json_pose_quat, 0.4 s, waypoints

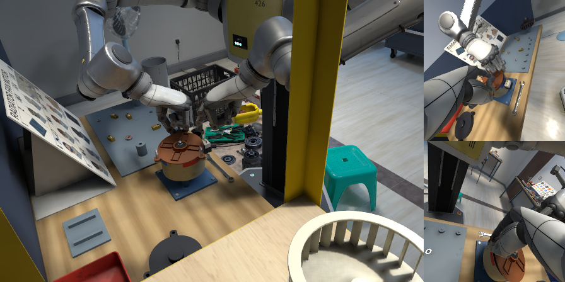R 520 101 94, -3 3 -100, -78 62 4, 0, tips 17 39 134, 18 60 135, 7 47 74, -11 45 65. L 488 239 136, 0 0 -100, -57 82 0, 0, tips 27 -85 102, 31 -118 131, 5 -44 71, -11 -41 64. Base. Camera 930 704 553, -53 -63 -56, -72 69 -8
{"right": {"position": [0.520, 0.101, 0.094], "rotation": [0.009, 0.436, -0.900, -0.018], "gripper": 0.000, "thumb": [0.017, 0.039, 0.134], "index": [0.018, 0.060, 0.135], "middle": [0.007, 0.047, 0.074], "ring": [-0.011, 0.045, 0.065]}, "left": {"position": [0.488, 0.239, 0.136], "rotation": [0.001, 0.299, -0.954, 0.001], "gripper": 0.000, "thumb": [0.027, -0.085, 0.102], "index": [0.031, -0.118, 0.131], "middle": [0.005, -0.044, 0.071], "ring": [-0.011, -0.041, 0.064]}, "base": [0.000, 0.000, 0.000]}

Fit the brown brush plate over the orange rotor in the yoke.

{"right": {"position": [0.521, 0.101, 0.094], "rotation": [0.009, 0.437, -0.899, -0.018], "gripper": 0.003, "thumb": [0.016, 0.035, 0.134], "index": [0.018, 0.063, 0.135]}, "left": {"thumb": [0.028, -0.086, 0.102], "index": [0.031, -0.119, 0.132], "middle": [0.005, -0.043, 0.069], "ring": [-0.011, -0.040, 0.064]}}
